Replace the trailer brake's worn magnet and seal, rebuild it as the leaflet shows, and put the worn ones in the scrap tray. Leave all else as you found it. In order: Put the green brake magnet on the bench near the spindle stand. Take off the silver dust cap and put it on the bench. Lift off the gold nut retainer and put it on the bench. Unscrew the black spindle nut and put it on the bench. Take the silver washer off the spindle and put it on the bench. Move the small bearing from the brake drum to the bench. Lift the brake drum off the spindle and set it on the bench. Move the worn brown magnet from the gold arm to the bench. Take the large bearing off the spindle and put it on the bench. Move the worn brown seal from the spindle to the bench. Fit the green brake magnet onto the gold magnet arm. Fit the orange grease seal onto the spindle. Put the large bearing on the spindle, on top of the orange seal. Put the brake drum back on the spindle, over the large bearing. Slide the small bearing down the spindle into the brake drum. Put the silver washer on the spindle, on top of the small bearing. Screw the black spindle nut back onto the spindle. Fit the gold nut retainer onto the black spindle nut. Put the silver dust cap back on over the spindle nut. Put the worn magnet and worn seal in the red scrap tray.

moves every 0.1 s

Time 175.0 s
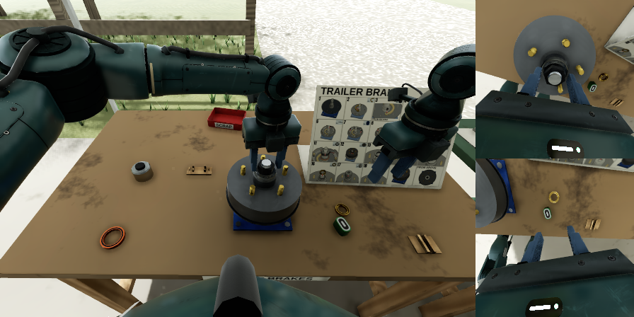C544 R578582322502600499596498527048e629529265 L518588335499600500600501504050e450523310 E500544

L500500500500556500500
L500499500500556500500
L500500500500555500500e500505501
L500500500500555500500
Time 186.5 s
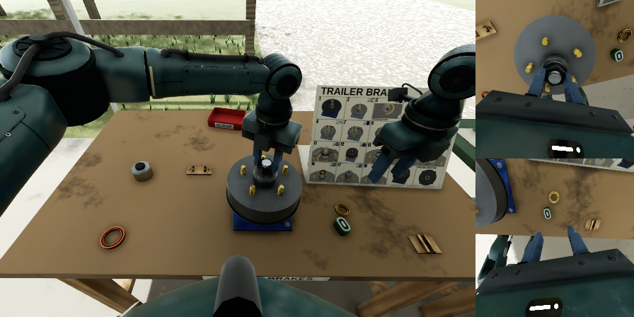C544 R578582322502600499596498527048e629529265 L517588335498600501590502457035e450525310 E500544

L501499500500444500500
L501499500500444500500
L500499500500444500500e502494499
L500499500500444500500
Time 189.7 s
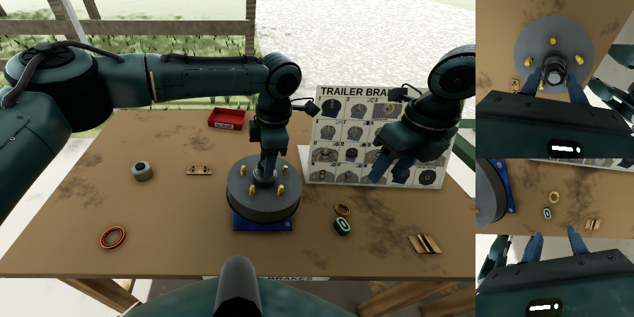C544 R578582322502600499596498527048e629529265 L517587338500600501494501400050e449527311 E500544

L500500500500555500500
L500500500501556500500
L501500500500556500500e500503500
L500500500500556500500
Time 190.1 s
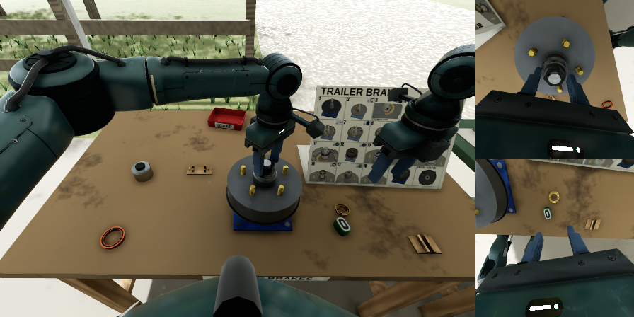C544 R578582322502600499596498527048e629529265 L519587339501600501422501438050e449529311 E500544

L500500500500556500500
L500501500500555500500e500501500
L500500500500554500500
L500500500500551500500
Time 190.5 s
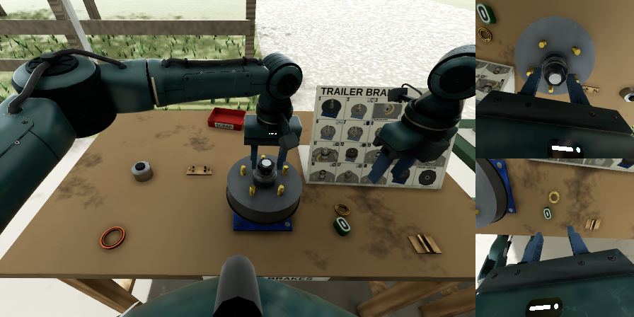C544 R578582322502600499596498527048e629529265 L521587339501600499401502514050e449530311 E500544

L500500500500544499500
L500500501500526499500
L500500500500509500500
hold
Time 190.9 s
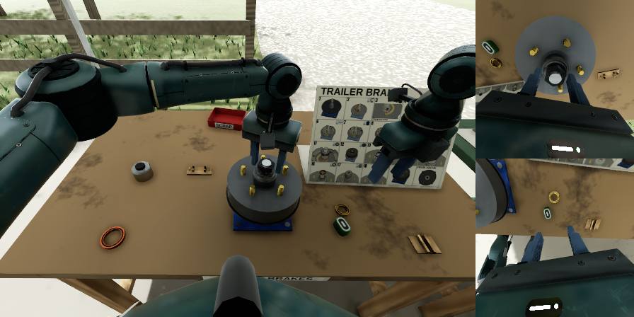C544 R578582322502600499596498527048e629529265 L521588339502600499411502545050e449531311 E500544

hold
hold
L499500501500499500475
L499500501500498500500
hold
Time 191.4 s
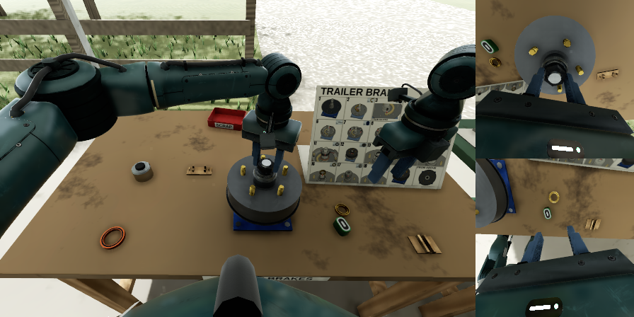C544 R578582322502600499596498527048e629529265 L521587339502600499410502544036e449531311 E500544

L500500500500497500500
L500500500500487500500e501497500
L500500500500475500500
L500500500500461500500
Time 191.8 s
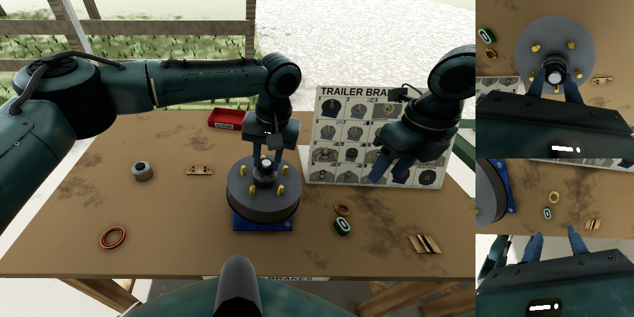C544 R578582322502600499596498527048e629529265 L521587339502600499403502525035e449531311 E500544

L500500500500451500500e501496500
L500500500500447500500
L500500500500446500500
L501500500500445500500e502497500
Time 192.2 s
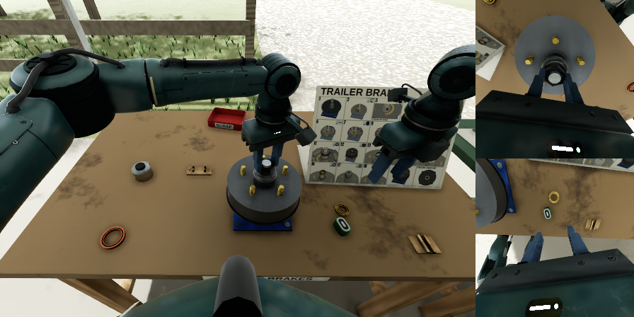C544 R578582322502600499596498527048e629529265 L519587339502600501413502451035e449530311 E500544

L501500500500445500500
L500500500500446500500e500494499
L500500500500446500500
L500500500500445500500
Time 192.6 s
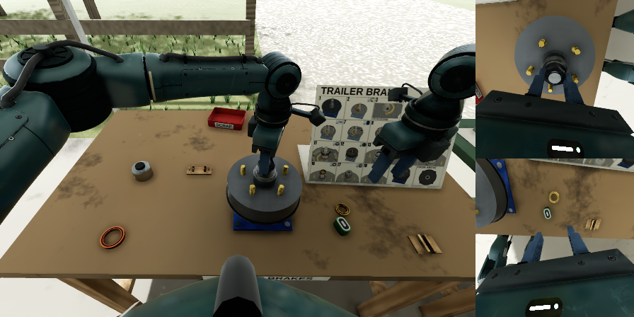C544 R578582322502600499596498527048e629529266 L517587338501600502475502403035e449527311 E500544

L500500500499445500500e502496500
L500500500499446500500
L500500500500446500500
L500500500499446500500e501495499
